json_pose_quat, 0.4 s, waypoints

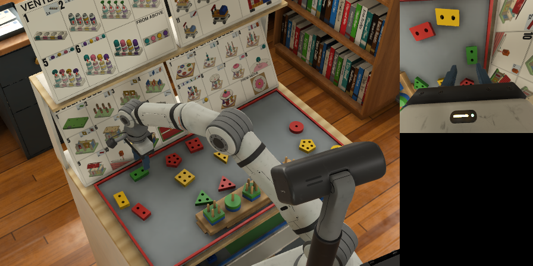R 631 345 934, -1 0 -100, 97 26 -1, 46. Base. Camera -503 559 2299, 63 -24 -74, -38 -92 -3
{"arm": {"position": [0.631, 0.345, 0.934], "rotation": [0.003, -0.608, -0.794, 0.003], "gripper": 0.046}, "base": [0.000, 0.000, 0.000]}

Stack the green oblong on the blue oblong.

{"arm": {"position": [0.646, 0.358, 0.903], "rotation": [-0.002, -0.605, -0.796, 0.001]}}
